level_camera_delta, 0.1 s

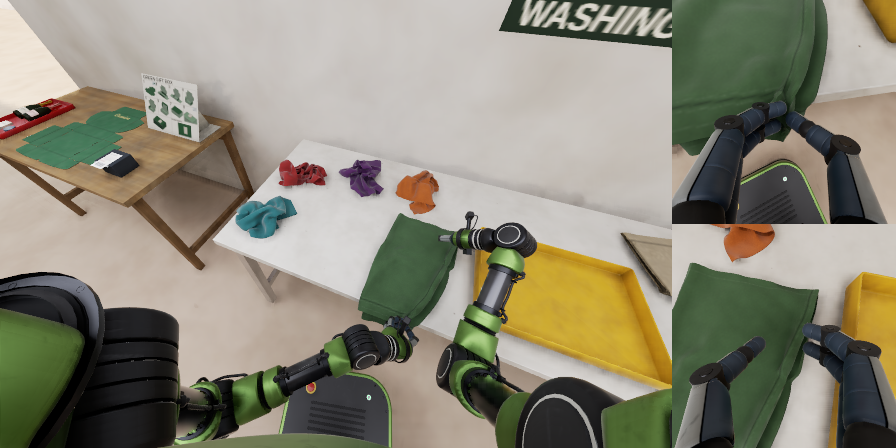R 416 677 459, 15 82 55, 99 -9 -13, 41, tips 0 -29 146, 12 28 146, -12 28 146. L 210 769 194, 43 70 57, 80 0 -60, 1, tips 0 11 144, 12 -6 146, -12 -10 146. Base. Head 8 52. Camera 790, 0 79 61, 100 0 0

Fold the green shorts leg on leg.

R500500500500500500499t500500500i500501500m500500500 L503500500500500500546t500524501i500475501m500476501 B500500500
